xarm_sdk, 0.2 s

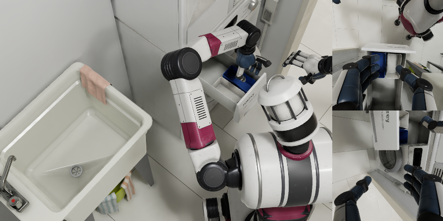R 580 -151 903, 43 43 -80, 56 56 60, 75, tips 0 -47 145, 23 45 147, 0 46 146, -23 45 147. L 568 42 925, -13 -12 -99, -70 72 0, 37, tips 0 28 145, 23 -27 147, 0 -27 147, -23 -27 147. Camera -289 369 2438, 43 0 -90, -8 -100 -3
right.set_servo_cartesian([579.8, -151.0, 903.0, 142.9, 0.1, 135.0])
right.set_gripper_position(506)
right.move_thumb(0.0, -47.0, 144.8)
right.move_index(23.0, 45.2, 147.0)
right.move_middle(0.0, 45.7, 146.4)
right.move_ring(-23.0, 45.4, 146.7)
left.set_servo_cartesian([568.0, 42.1, 924.6, 179.8, -9.9, -135.7])
left.set_gripper_position(248)
left.move_thumb(0.0, 27.8, 144.8)
left.move_index(23.0, -26.7, 146.8)
left.move_middle(0.0, -26.7, 146.8)
left.move_ring(-23.0, -26.7, 146.8)

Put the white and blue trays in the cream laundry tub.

right.set_servo_cartesian([579.8, -151.1, 903.2, 142.9, 0.1, 135.0])
right.set_gripper_position(507)
right.move_thumb(0.0, -47.4, 144.7)
right.move_index(23.0, 45.6, 147.0)
right.move_middle(0.0, 45.1, 146.6)
right.move_ring(-23.0, 45.1, 146.6)
left.set_servo_cartesian([583.9, 58.8, 895.6, 179.8, -9.9, -136.2])
left.set_gripper_position(247)
left.move_thumb(0.0, 28.2, 144.9)
left.move_index(23.0, -26.7, 147.0)
left.move_middle(0.0, -26.7, 147.0)
left.move_ring(-23.0, -26.7, 147.0)
